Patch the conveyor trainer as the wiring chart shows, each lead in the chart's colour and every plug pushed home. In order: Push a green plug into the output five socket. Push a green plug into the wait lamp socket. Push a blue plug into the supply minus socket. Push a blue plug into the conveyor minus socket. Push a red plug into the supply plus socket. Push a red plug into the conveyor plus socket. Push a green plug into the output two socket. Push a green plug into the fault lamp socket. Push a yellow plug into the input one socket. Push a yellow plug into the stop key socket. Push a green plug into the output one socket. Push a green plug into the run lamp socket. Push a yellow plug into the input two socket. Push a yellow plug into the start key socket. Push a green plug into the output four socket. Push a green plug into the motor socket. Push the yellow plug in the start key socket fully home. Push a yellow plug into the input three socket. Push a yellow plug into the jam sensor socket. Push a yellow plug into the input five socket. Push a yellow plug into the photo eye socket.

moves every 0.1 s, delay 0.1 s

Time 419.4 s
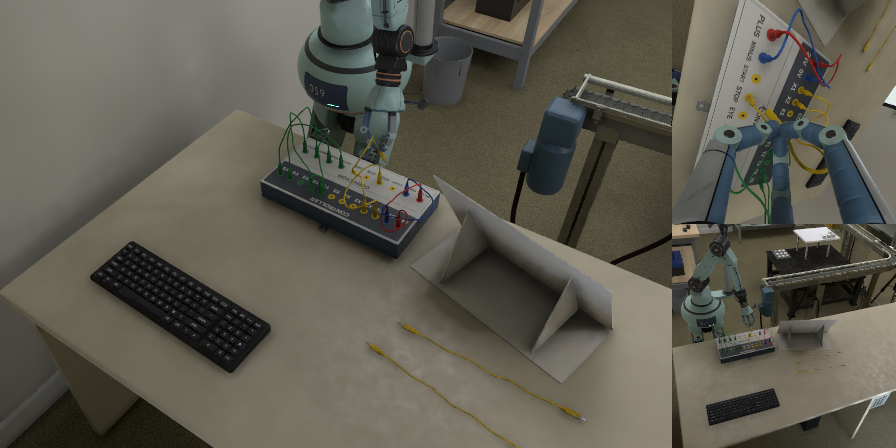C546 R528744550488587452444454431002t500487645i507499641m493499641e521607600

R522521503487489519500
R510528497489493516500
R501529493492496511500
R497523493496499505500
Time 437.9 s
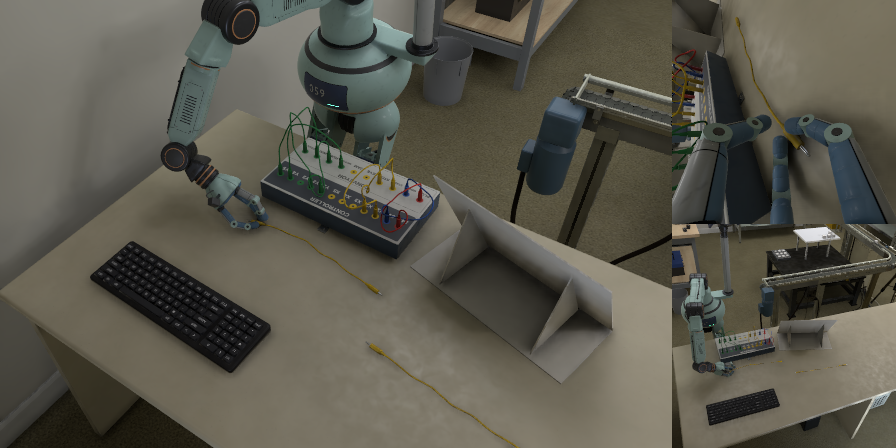C546 R450785529573560468445580524023t500474647i515504643m484504645e440678584

Rm495507501
Ri504506502m496507502
Ri505507502m495507502
Ri505508502m495508502
Ri506508502m495509502
Ri506509503m494509503
Ri506509503m494510503
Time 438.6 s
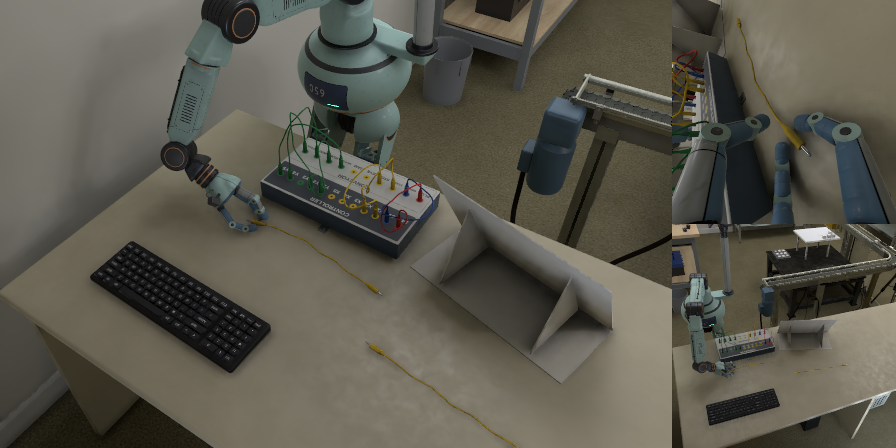C546 R450784529573560467445580524033t500473647i521510645m479510645e440677584

Ri506510503m494510503
Rm494511503
Ri506511503
R500502500i507511503m493512503
R499498501
R497492502i507511503m493512503
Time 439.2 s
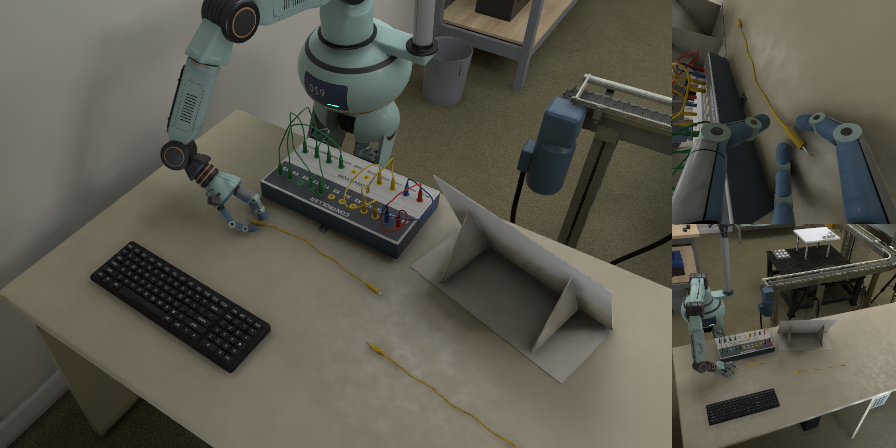C546 R450783529573560467445580524038t500473647i523514647m477514647e440676585

R493485503i506509502
R490476504i503505500m497505501
R492475503501498501500i497495499m503494499
R497478501502494504500i495492498m505491498
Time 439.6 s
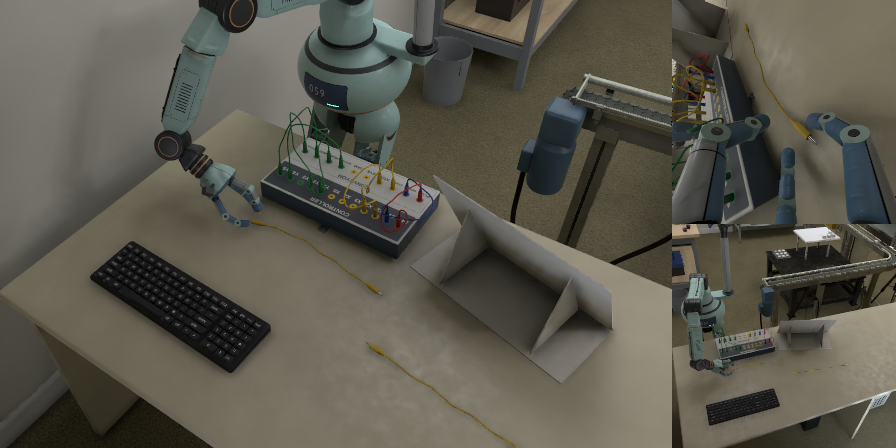C546 R446776530573560468445580524050t500473647i528522649m472523649e440671586

R501484499503488508500i495492498
R503487497504482513500
R503490497504479516500
R503491497503478517500
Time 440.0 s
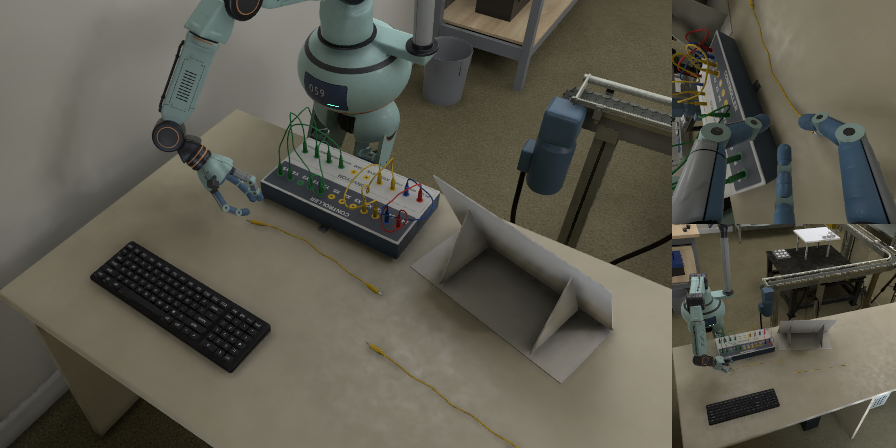C546 R447769530568572485430569514038t500473647i524514647m477514647e444663584

R503492498501477517500
R504492498500476516500
R505493498499477516500
R505494499497477515500
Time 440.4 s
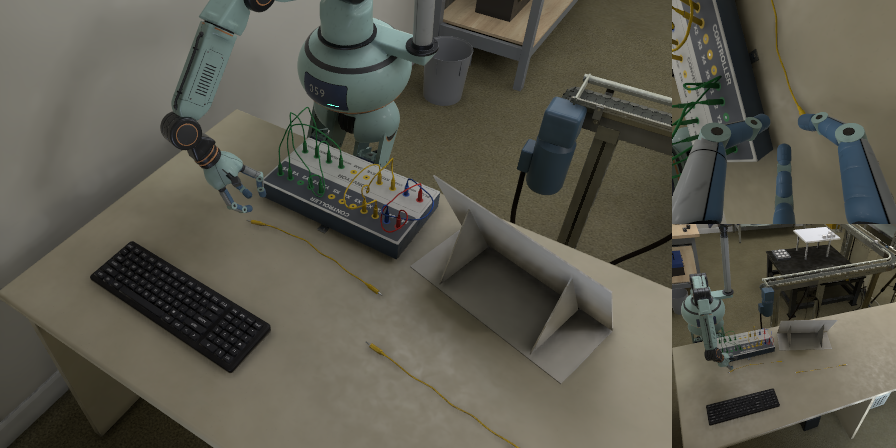C546 R448766530546588508413547484038t500473647i523513647m477514647e456654578

R506494499496476514500
R506495499496475513500
R505496499496481510500
R503499499498491504500
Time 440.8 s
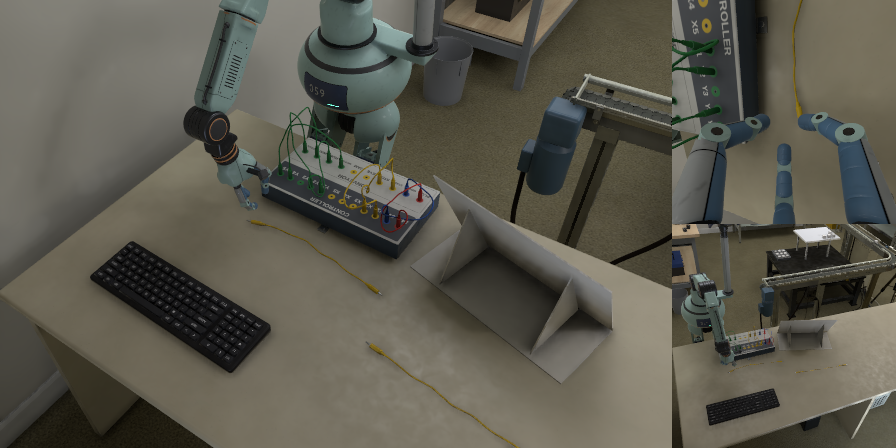C546 R449764530527595514416530454038t500473647i523513647m477514647e463647577

hold
hold
hold
R503499500498489504500
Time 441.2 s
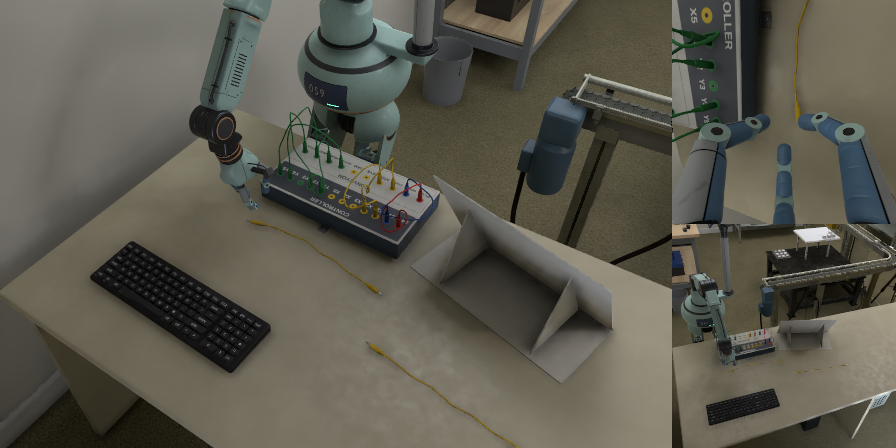C546 R450764530524596514418528451038t500473647i523513647m477514647e465646576

R505498500495478507500
R506498499494474506500
R507499499494473505500
R506500498496473504500
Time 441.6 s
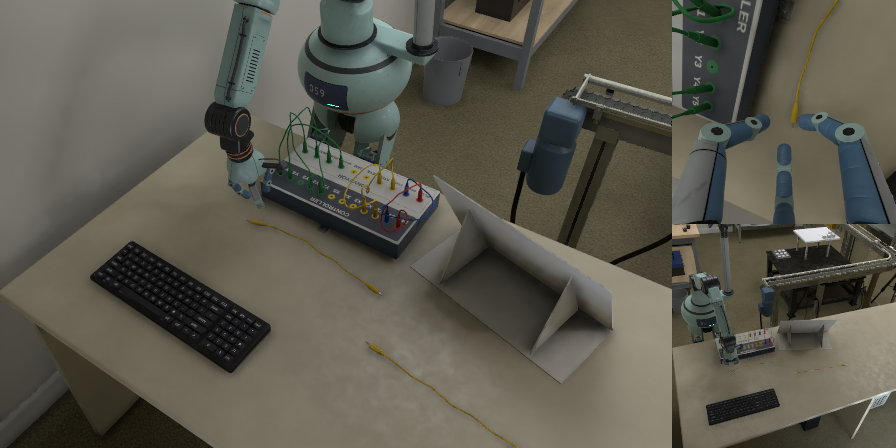C546 R451764530512598514435518426038t500473647i523513647m477514647e469642576

R506500498497472502500
R506501498499472501500
R506500498500472500500
R506501498502472499500
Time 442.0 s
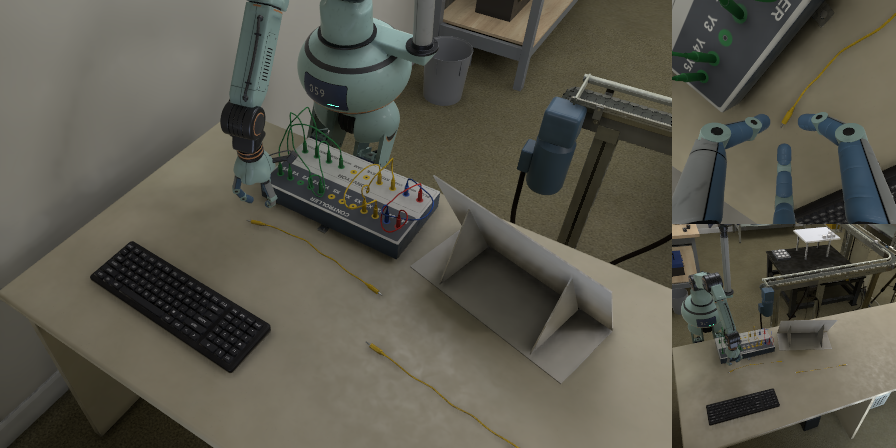C546 R454764529503599514477514404038t500473647i523513647m477514647e474640575

R505502497504473499500
R506502497507474500500
R506502497508474501500
R506503497509474502500
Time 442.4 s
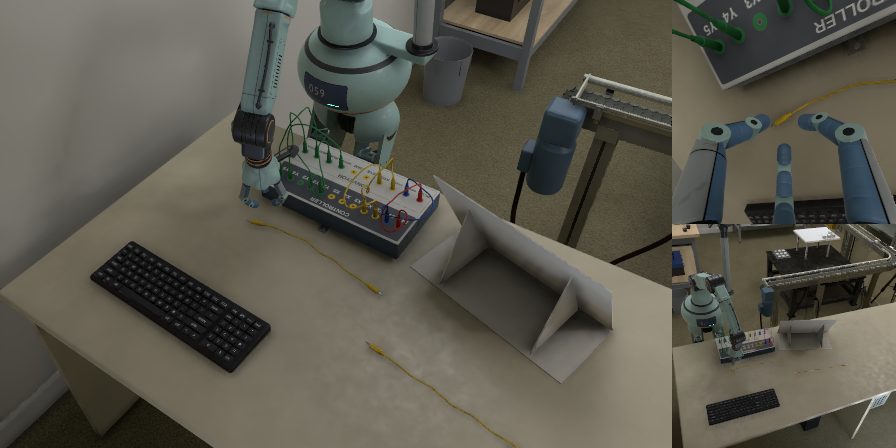C546 R456764528498598521511521403038t500473647i523513647m477514647e477642573

R506503497510474503500
R507503497511474505500
R507504497511475506500
R507505497511476508500
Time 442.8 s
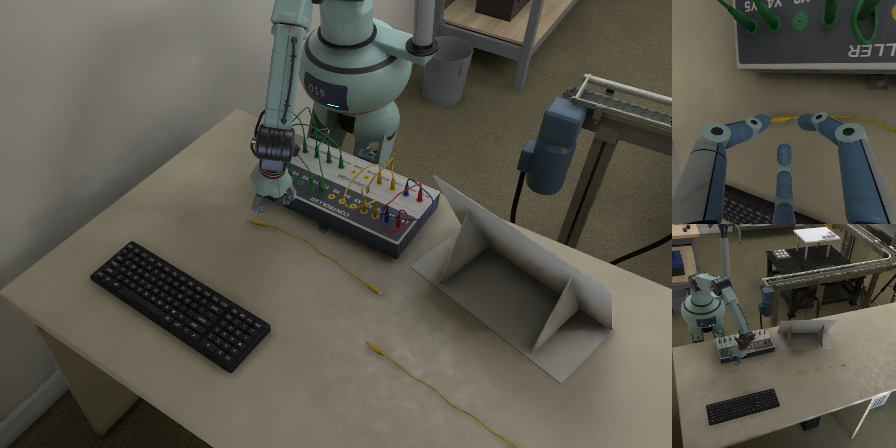C546 R458765527482593532545537419038t500473647i523513647m477514647e483647568

R506506498511476509500
R506506498511476511500
R506507499510476512500
R506508499509476513500
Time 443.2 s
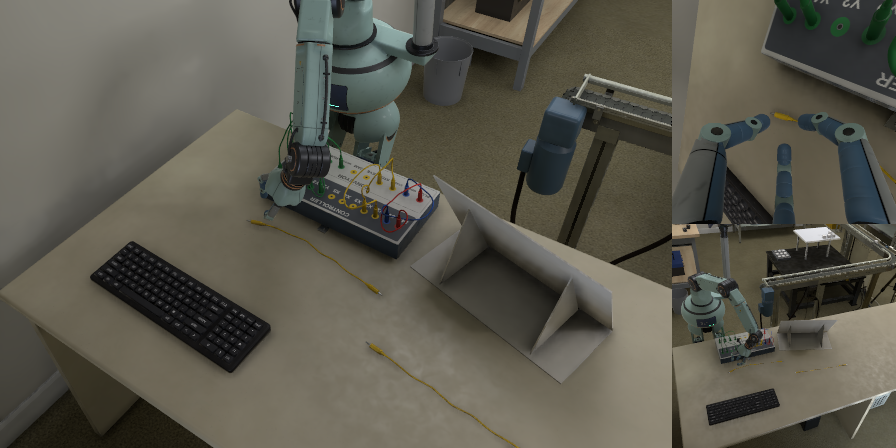C546 R460768526453581535565559451038t500473647i523513647m477514647e495655563

R505509500507477513500
R504511501505481511500
R502513501504485509500
R501515500502491506500
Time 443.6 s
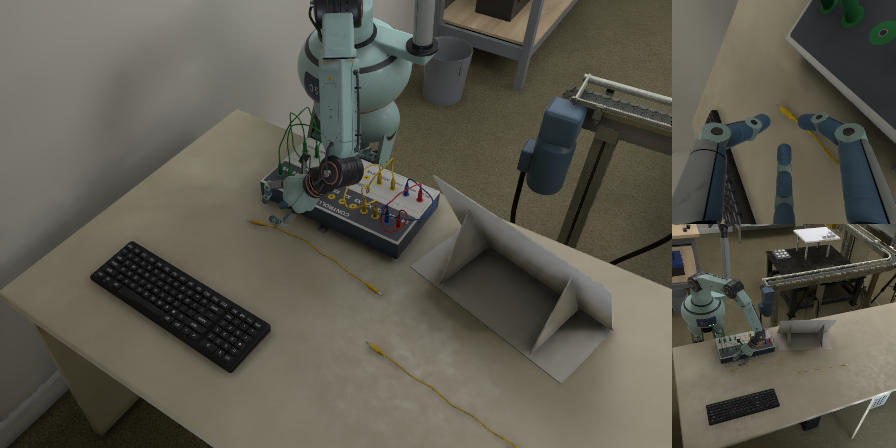C546 R461772525432569525564573476038t500473647i523513647m477514647e502660561

R500516500
R500511501
R500504501
R500500500500500500500
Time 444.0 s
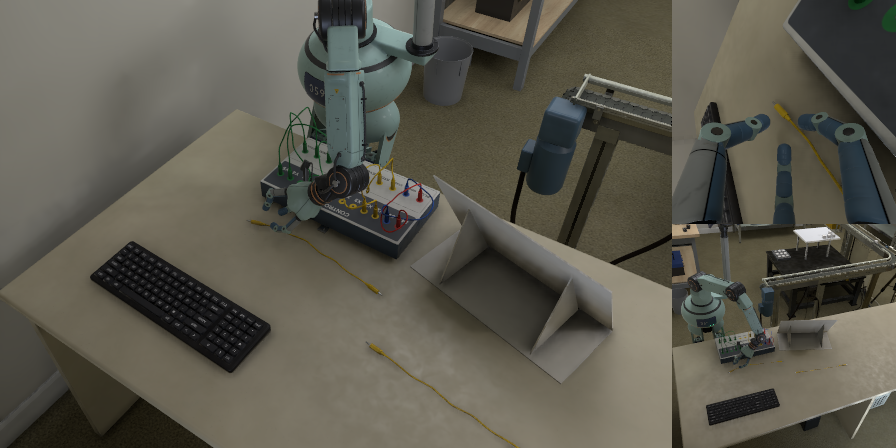C546 R461777525430567524563574478038t500473647i523513647m477514647e503664560

hold
R499501500t500506500i495497500m505497500
R495503501i491495500
R491505501t500506500i494497500m505497500
R486508502501501500500t500506500i495497500m505497500
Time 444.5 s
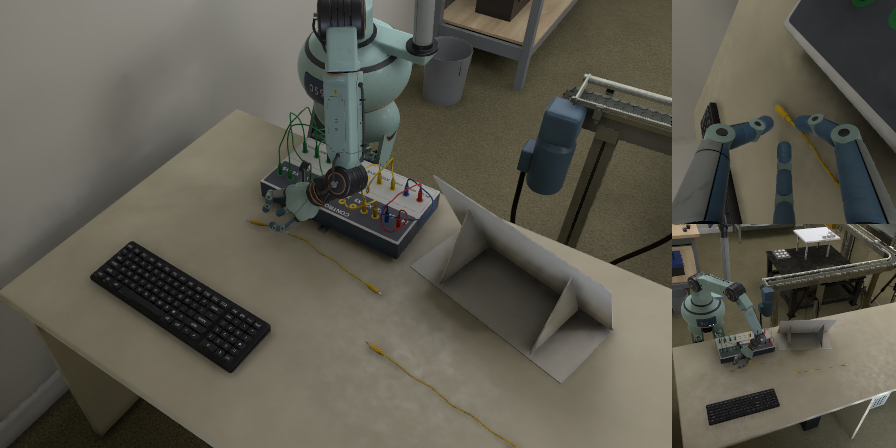C546 R460777525430567524563574478027t500478647i518510647m481512647e503664559

R484511502t500501499i499499499m502499499
R485511503t500509496i489493494m511493494
R487510504t500501499i499499499m502499499
R493510502t500510497i489494495m511493495
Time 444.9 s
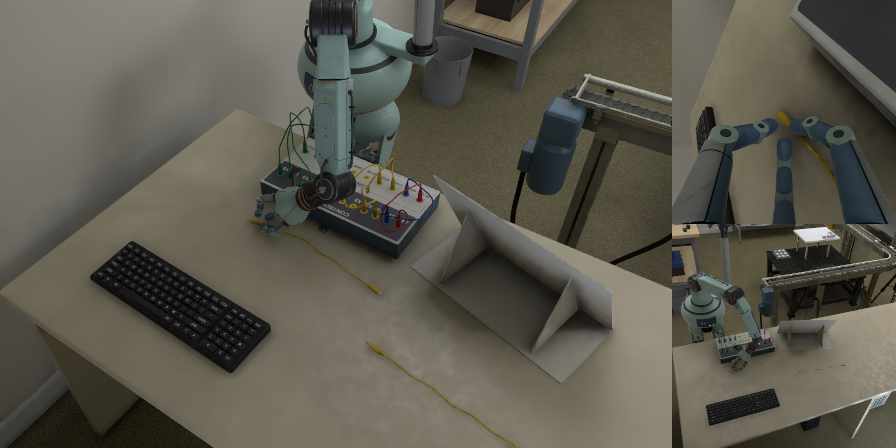C546 R453782527430567525563575478013t500485645i512506644m487507644e499668559

R498510501t500516492i482490488m519489488
R500511500t500522487i475486481m526485480
R500511500t500492504i507506505m494505504
R499512501i508509506m493508505
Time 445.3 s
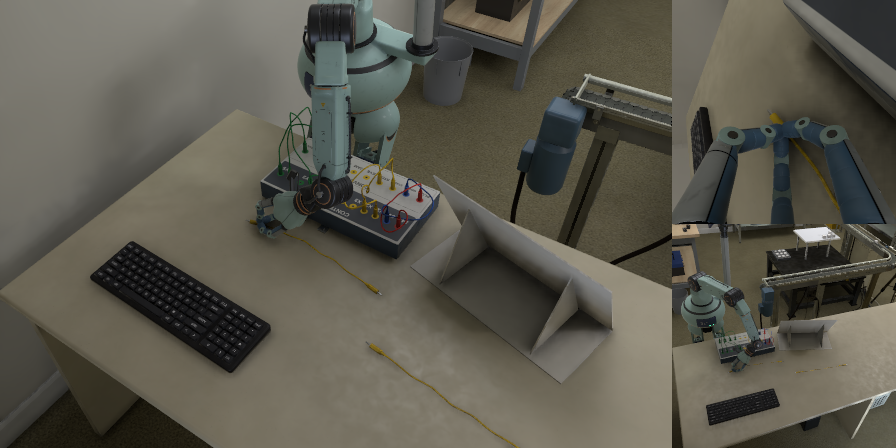C546 R453785527430567525563575478000t500493642i508499641m491500642e498672558

R499512501i508509506m492509506
R498511502t500495503i509510506m491511506
Ri510512507m489512507
Rt500499501i512514508m488515508
R497509502i513516509m487517509
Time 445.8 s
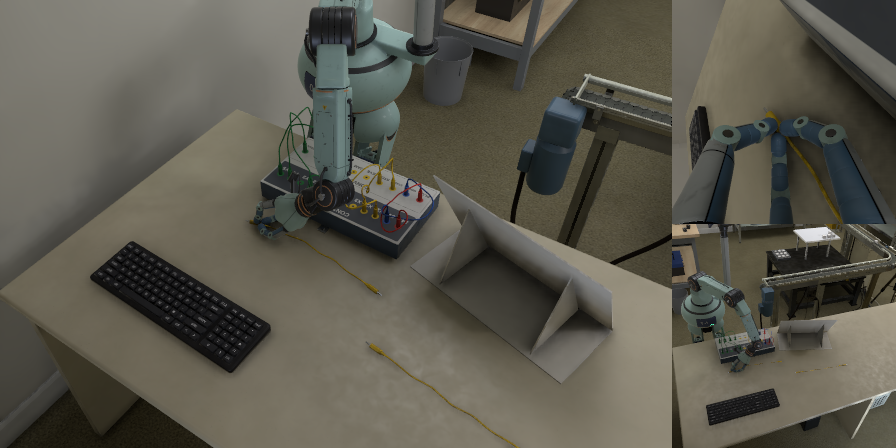C546 R453787526429566524563575478008t500482648i509498642m491498642e498673558

Rt500501500i514518509m485519509
Rt500502499i515520509m484520509
Ri494505500m506505500
Ri482496488m519496488
hold
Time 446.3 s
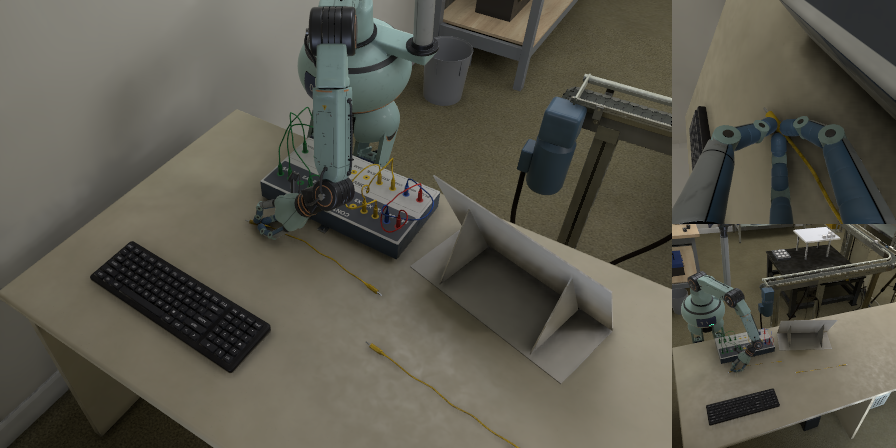C546 R453787526429566524563575478008t500482647i509498642m491497642e498673558

Ri483498489m517498489
hold
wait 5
R502494499500500498500
R508479496500499497500
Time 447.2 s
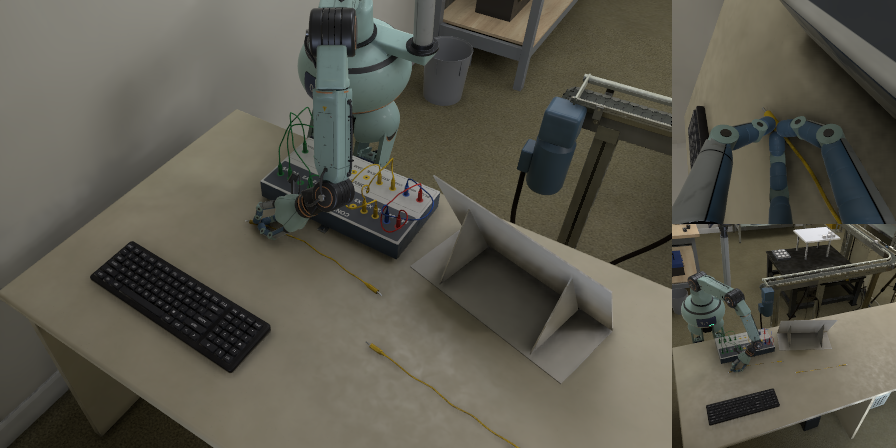C546 R453787526429566524563575478009t500480648i508495640m493495640e498674558

R517462490498495492500
R526452487496491485500
R534453483495489480500
R538461481496488477500m517497489
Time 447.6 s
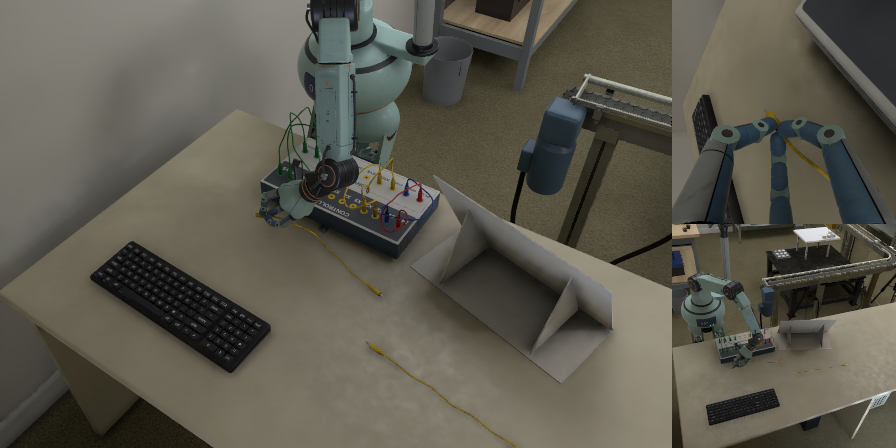C546 R460774523436575517573566481007t500481647i507497641m492496641e500656562

R538469480497487476500t500501500i483497489
R536476480497487476500
R533482482499488477500
R529484484500489479500
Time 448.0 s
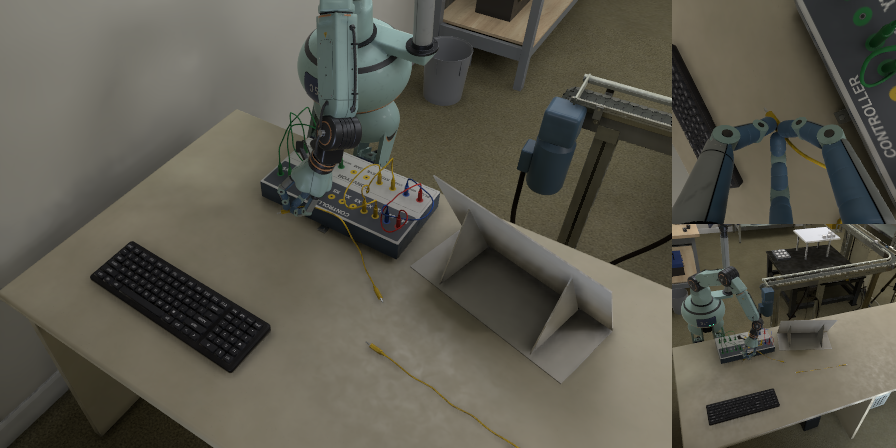C546 R479759513466594502594534496007t500481648i507497641m492496641e500636571

R528486484500490480500
R528486483501490480500
R530487483503489479500
R533485483504487477500
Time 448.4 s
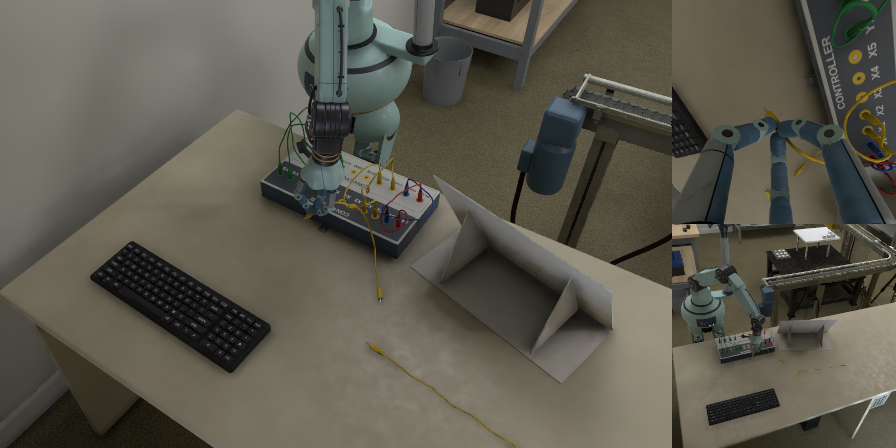C546 R490754507491600500599509510007t500481648i507497641m492496641e498635572

R537483487505486475500
R537482495506486474500
R528486516507486474500
R516492537508486474500
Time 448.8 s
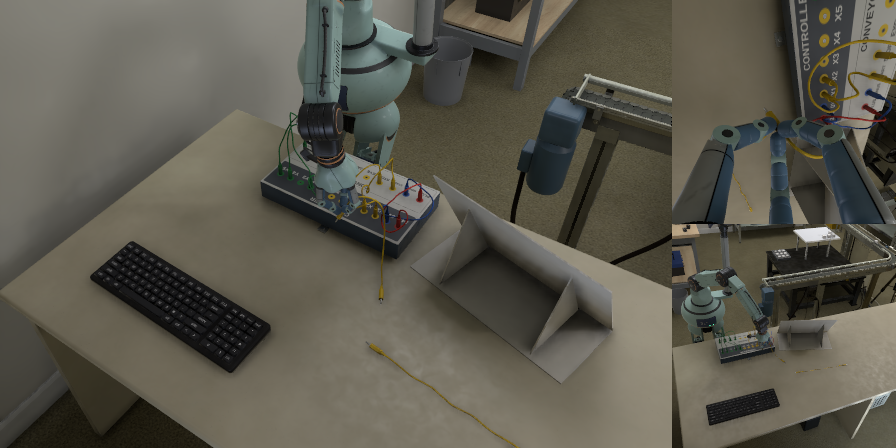C546 R506747503523597509593475528007t500481648i507497641m492496641e496639570

R504503550510487476500
R496514552510488479500
R495525541509490484500
R497531525506493489500
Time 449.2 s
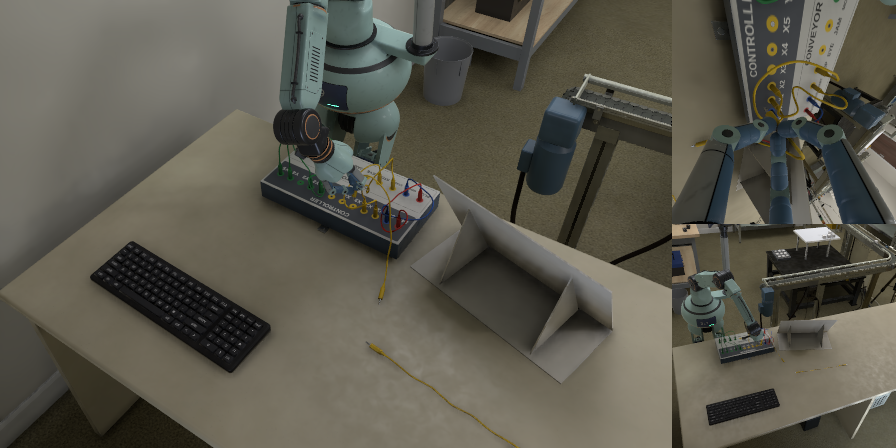C546 R510747522550582528572443539007t500481648i507497641m492496641e489641570

R499529514504497494500
R499521508502499498500
R500511504
R500503502
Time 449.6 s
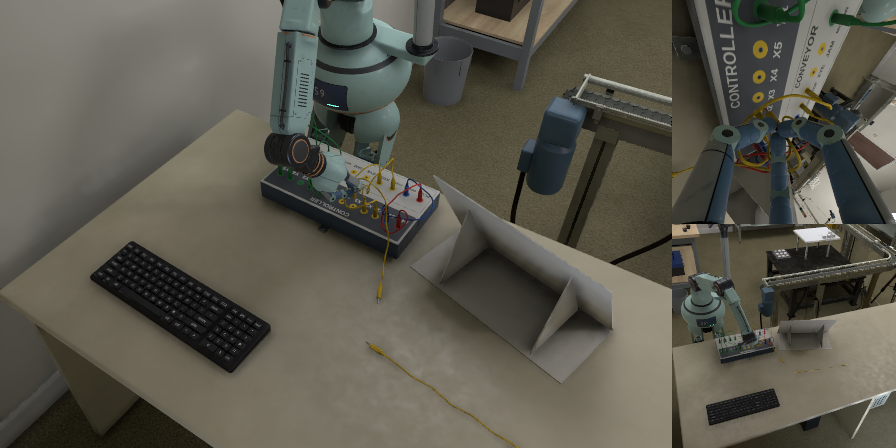C546 R509758530556575536563433539007t500481648i507497641m492496641e486650566

hold
R500500500
hold
hold
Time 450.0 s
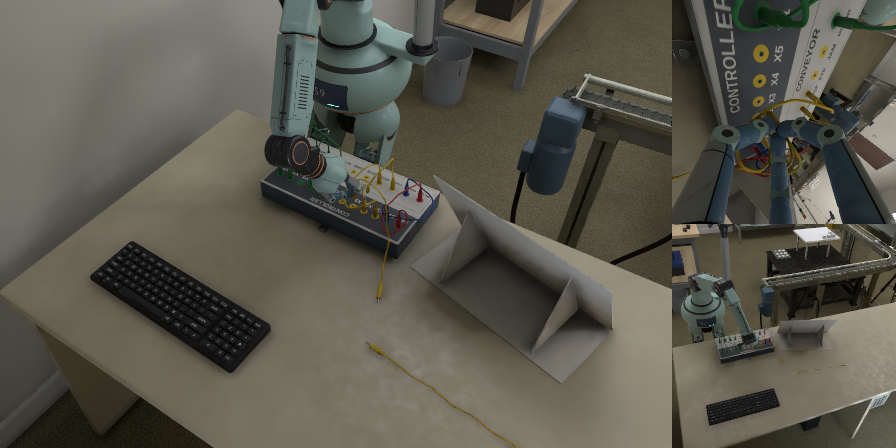C546 R509759530556575536563433539007t500481648i507497641m492496641e486650566

hold
hold
hold
hold
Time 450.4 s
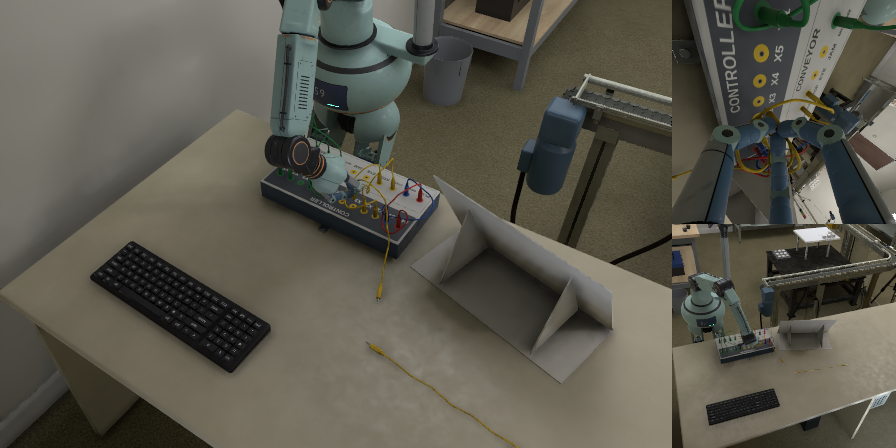C546 R509759530556575536563433539007t500481648i507497641m492496641e486650566

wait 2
R499501500
R499503500
R499505500
R498505500
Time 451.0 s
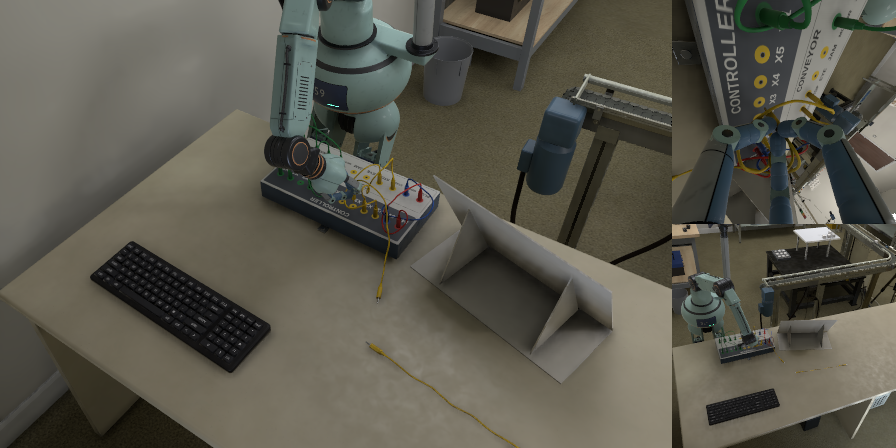C546 R509759530556575536563433539007t500481648i507497641m492496641e485651566

R498505501
R499504501
R500503500
R500503500
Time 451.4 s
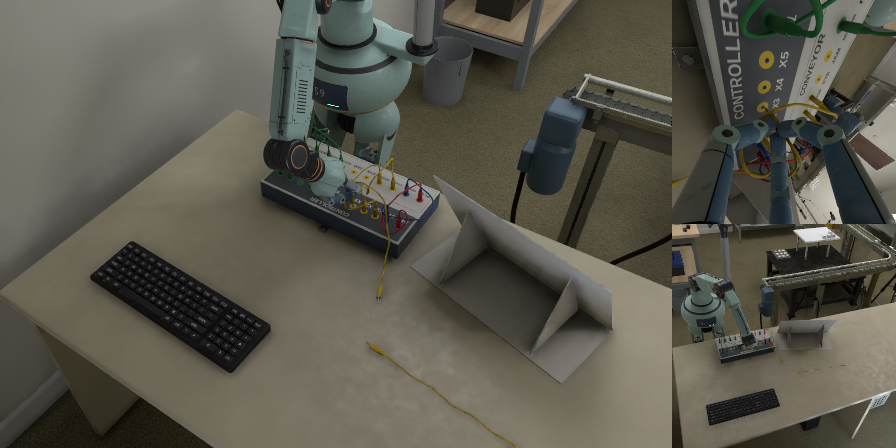C546 R508762530556575536563433539007t500481648i507497641m492496641e485652565

R500504500
R500504500
R500504500
R500504500
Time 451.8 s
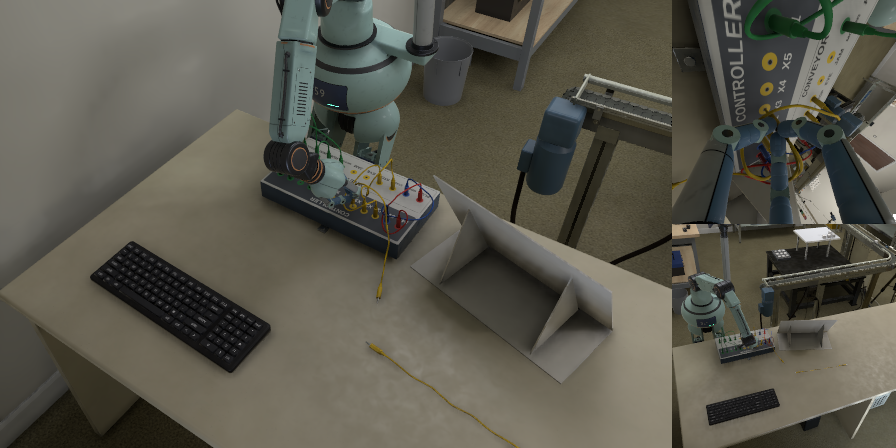C546 R508763530556575536563433539007t500481648i507497641m492496641e485654565

R499504500
R499505500
R500500500
hold
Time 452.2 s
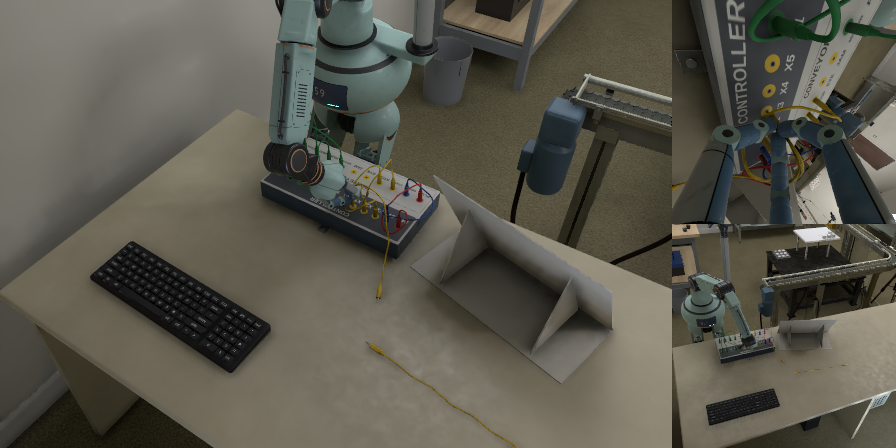C546 R508764530556574536563433539007t500482648i507497641m492497641e485654565

hold
hold
hold
Ri483497488
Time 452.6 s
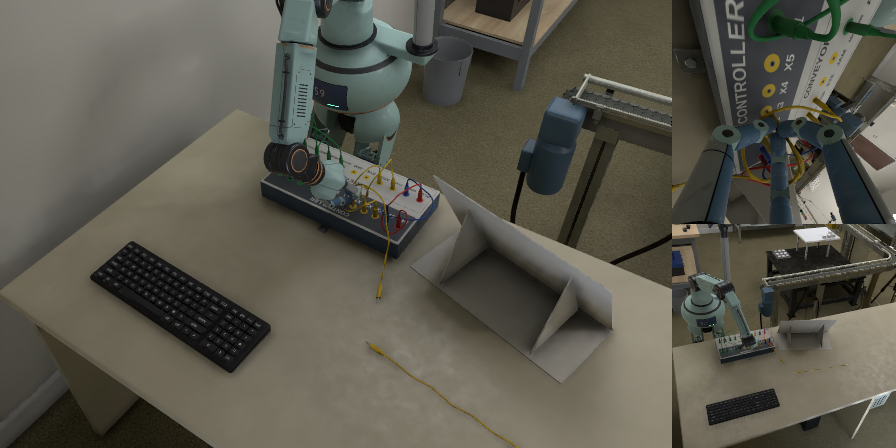C546 R508764530556575536563433539007t500481648i507497641m492496641e485654565

Rm518497488
R500501501
R501503501
R501505501
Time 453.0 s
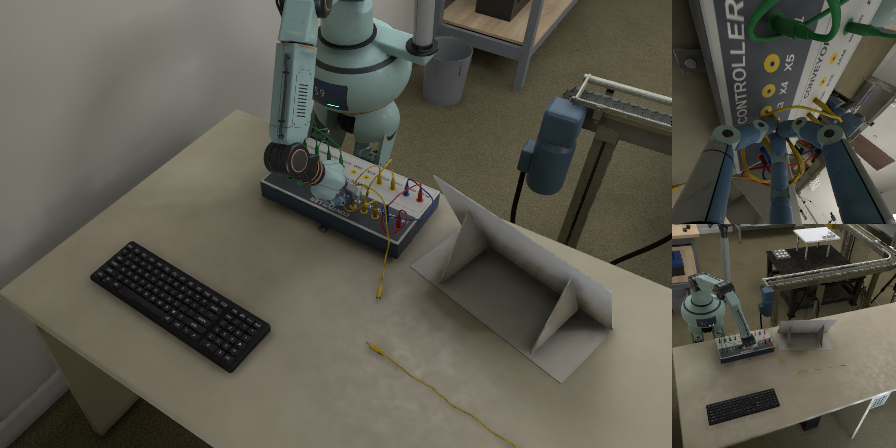C546 R508764530556575536563433540007t500481648i507497641m492497641e485654565

R501506501
R500506501
R500507501
R500508501
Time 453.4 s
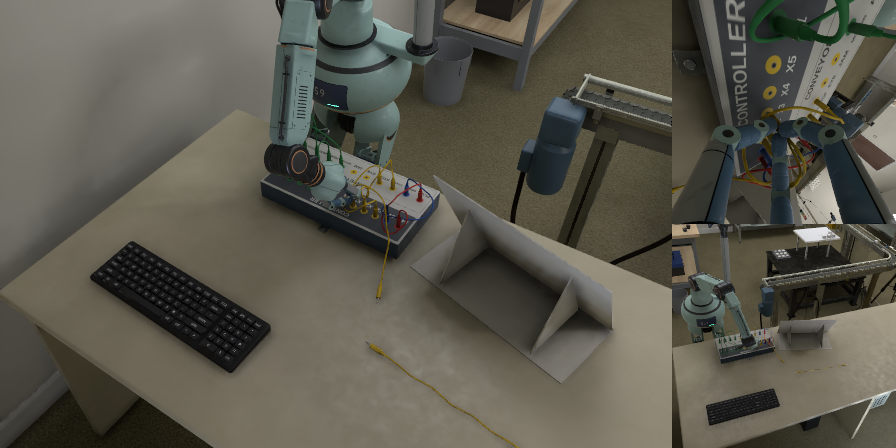C546 R508765530556575536563433540006t500482647i508498641m492498641e485655565

R500509501
hold
hold
Rt500502499i487497492m514497492
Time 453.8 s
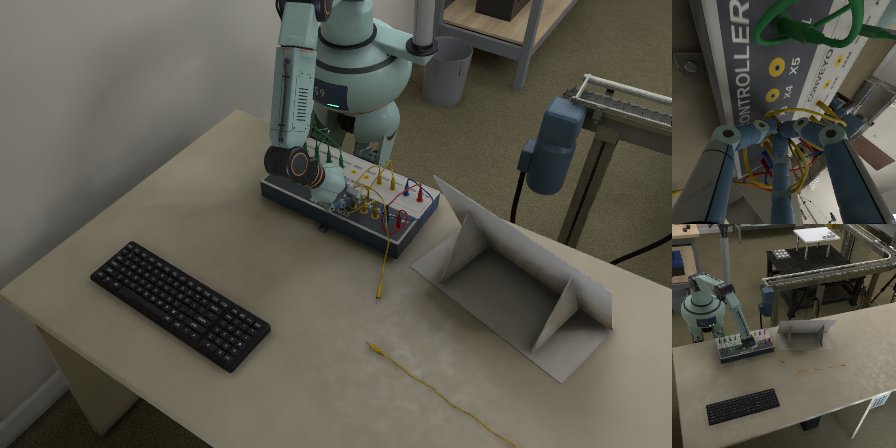C546 R508766530556575536563433540006t500482647i508499641m492499641e485656564

R501503501i509509507m491509507
R501501501i510511508m490511508
R501500501i511513508m489512508
R500498500i505507503m495508503
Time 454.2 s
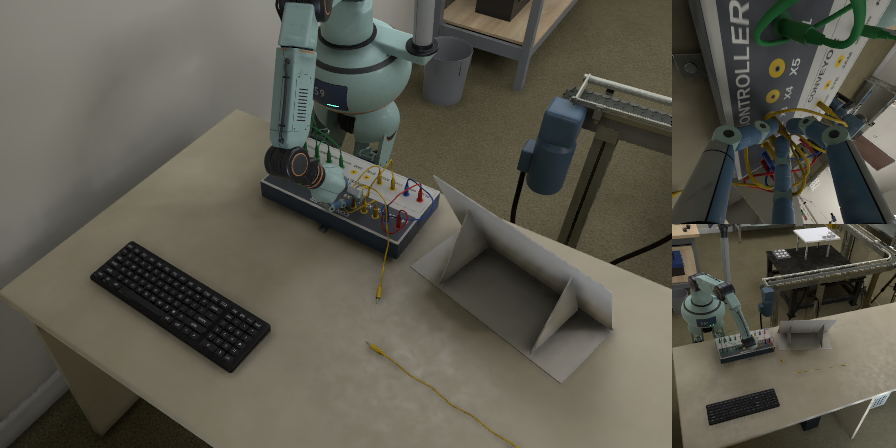C546 R508767530556575536563433539016t500484646i514507647m486507647e485656564

R500497500i499500499m500502500
R499495499i497497498m502500499
R497491498m502499498
R494487496m502498499
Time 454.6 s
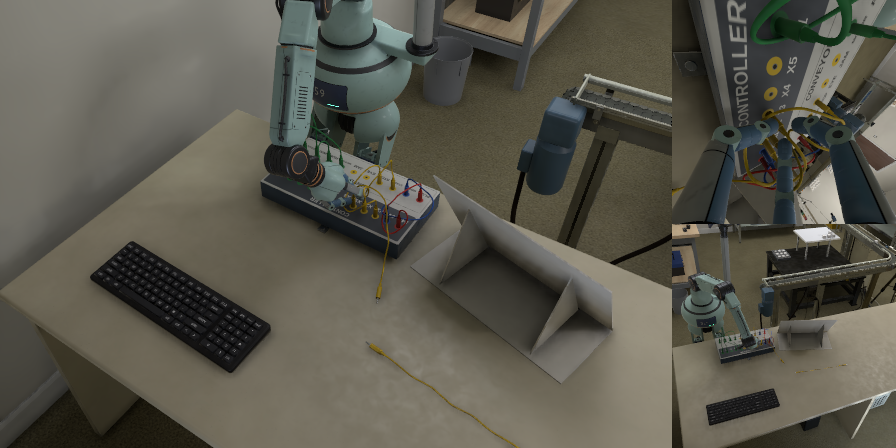C546 R508765530556575536563433539019t500484646i515509647m484510648e485655565

R490482493m501498499
R488479491500499500500
R497482489500496499500
R508489488501491498500
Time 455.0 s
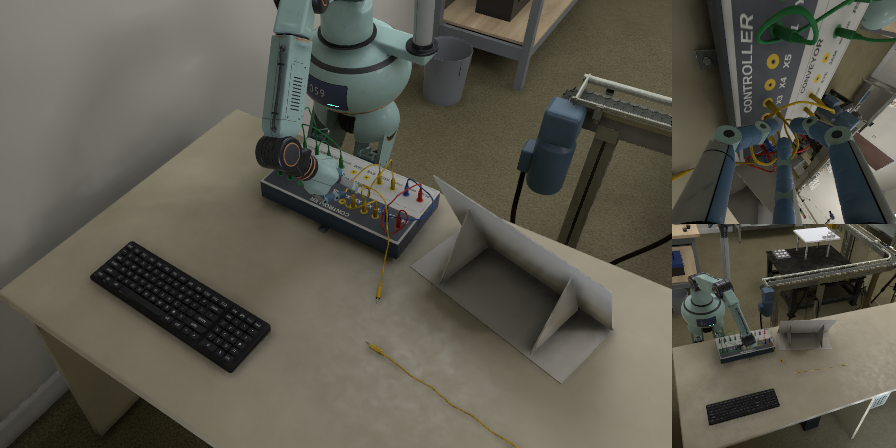C546 R504757527556575536563434541017t500484646i515508647m485508647e483652566

R513498488502489497500
R513503488502489497500
R510505491502491497500
R507505494501494498500
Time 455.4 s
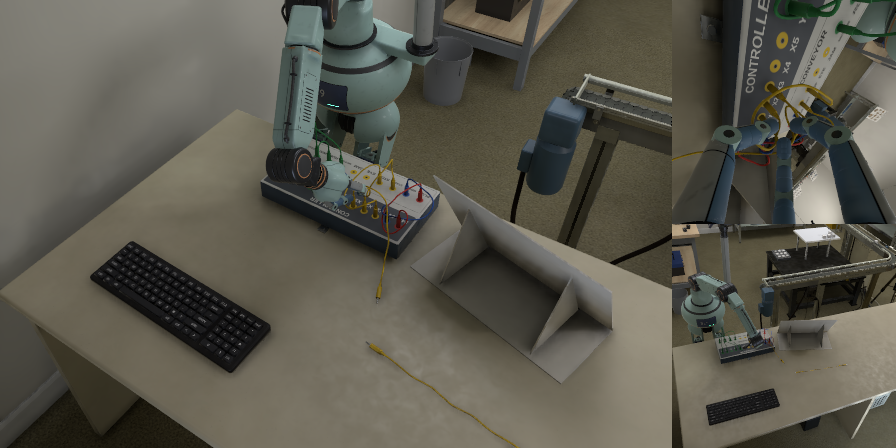C546 R509756522551571548552430548017t500484646i515508647m486508647e489662562

R504503497
hold
R500500500500500500500
hold
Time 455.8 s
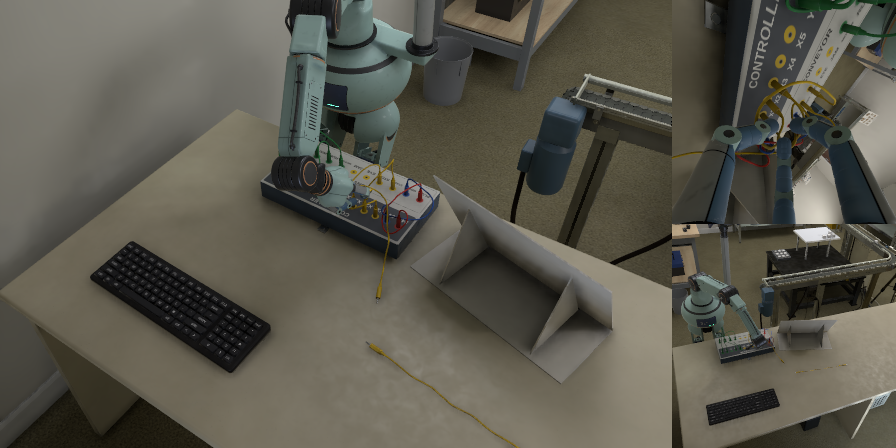C546 R510757521551571549551429549017t500484646i515508647m486508647e489664561

R500501500
R501504502
R503508503
R505512504
R506515505
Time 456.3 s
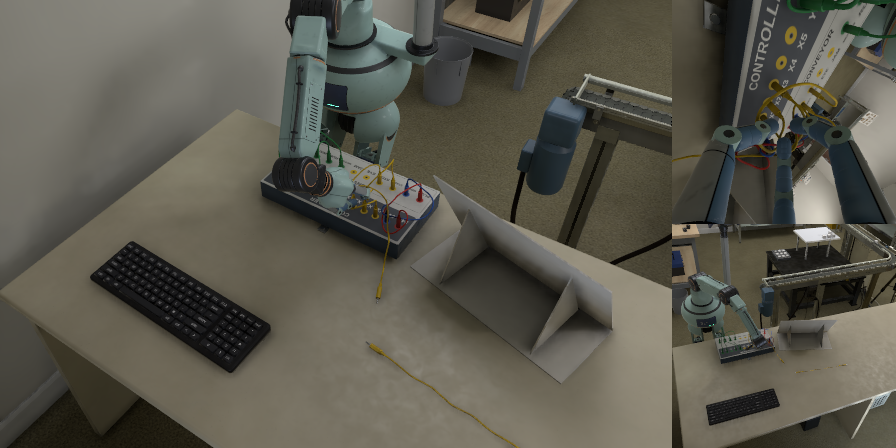C546 R511758522551571549551429549017t500484646i515508647m486508647e490665561

R506515506
R506514507
R506512506m502499499
R505510505
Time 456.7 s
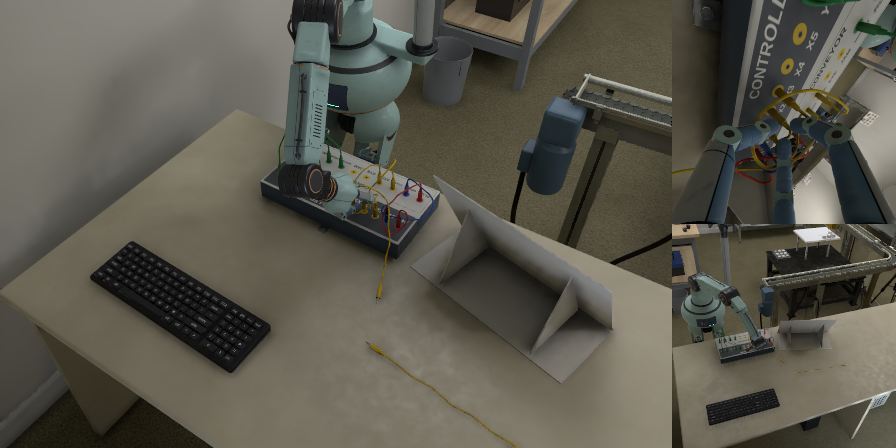C546 R513764524551571549551429549018t500484646i514508647m484509647e491667560

R503507503m502498499
R501504502m501497500
hold
Ri499497499m500497500
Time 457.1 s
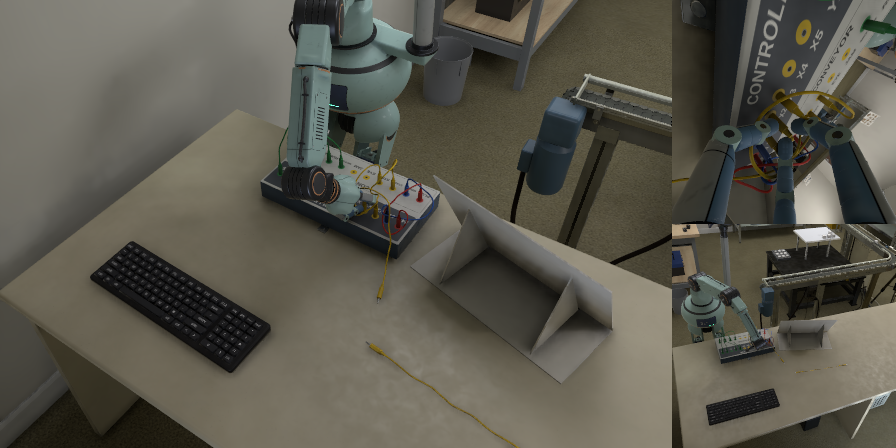C546 R515767525551571549551429549017t500484646i514510647m487510646e491667560

Rm500496500
hold
Ri492494499m508494499
Ri483489489m517489489
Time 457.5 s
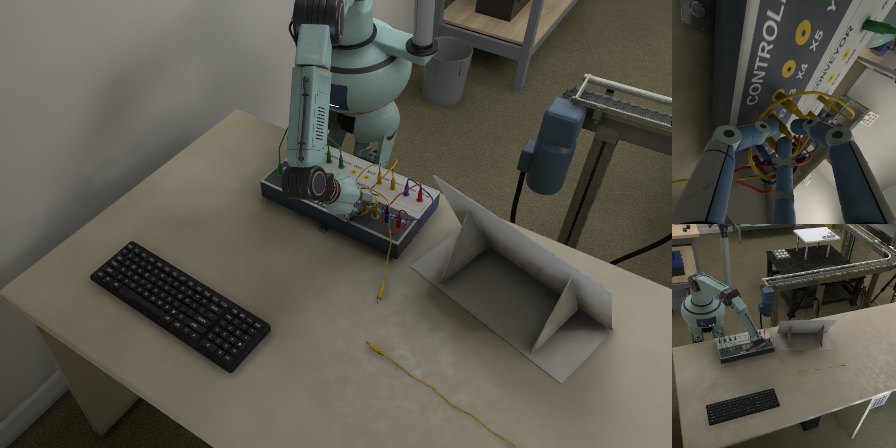C546 R515767525551571549551429549016t500484646i514509647m487508646e491667560

Ri483489489m517489489
Ri484488488m517490488
Ri484489488m518493488
Rm519494488
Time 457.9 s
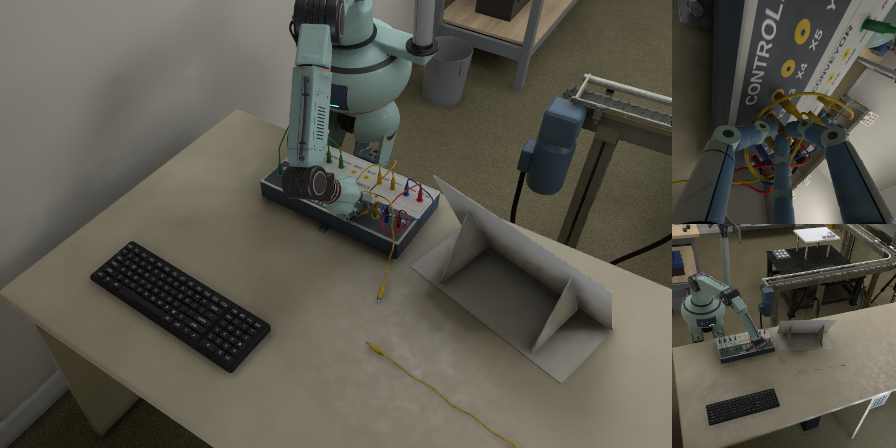C546 R515767525551571549551429549007t500483647i509505644m491502644e491667560

hold
hold
Ri483491488
hold
